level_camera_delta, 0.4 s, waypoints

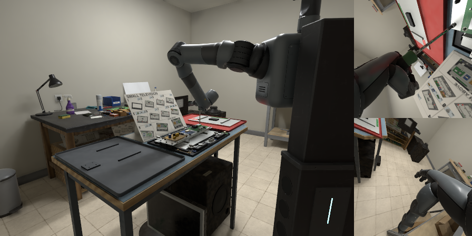R 983 187 1139, 0 100 0, -20 0 98, 96, tips 17 -26 116, 31 121 114, 6 122 115, -20 122 111. L 96 192 1311, -83 16 53, -55 -16 -82, 0, tips 23 -36 94, 25 -44 67, 6 -39 65, -13 -37 59. Base. Camera 370, 0 22 98, 100 1 0

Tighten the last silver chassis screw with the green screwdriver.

R500500501t500497498i500500501m500500500r500500500 L524502522501552500500t500499500i500499497m500499494r500498498 B500500500
